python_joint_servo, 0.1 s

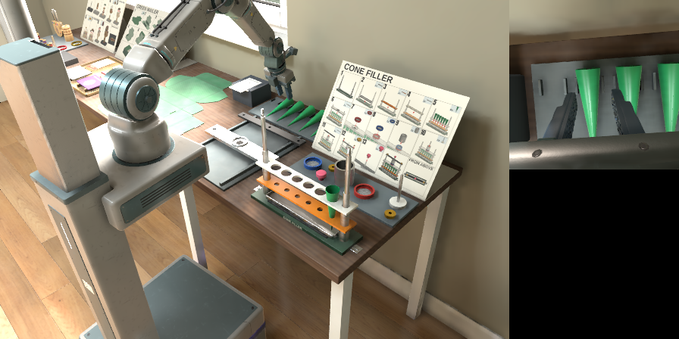R joints -5 61 0 78 -1 22 12, 742 63 73, 33 2 -94, -9 -99 -5, 39. Torso joints 540. Base. Camera -470 -913 832, 59 57 -58, 66 -75 -7
arm.servo_j([-0.095, 1.065, -0.001, 1.354, -0.025, 0.383, 0.216])
arm.gripper.move(0.039)
torso.move(0.540)
base.move(0.000, 0.000, 0.000)

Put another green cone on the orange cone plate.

arm.servo_j([-0.092, 1.095, 0.011, 1.310, -0.015, 0.397, 0.221])
